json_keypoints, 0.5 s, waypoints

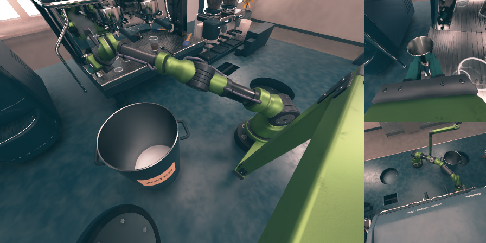R 680 368 241, 78 26 -57, 32 -95 0, 26. Camera 33 449 538, 43 -42 -80, -70 -72 0
{"arm": {"points": [586.0, 336.8, 308.8, 672.4, 389.8, 240.7, 686.9, 346.7, 240.8]}}

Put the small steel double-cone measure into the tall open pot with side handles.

{"arm": {"points": [472.3, 319.6, 378.3, 510.7, 390.2, 288.6, 523.5, 375.3, 284.7]}}
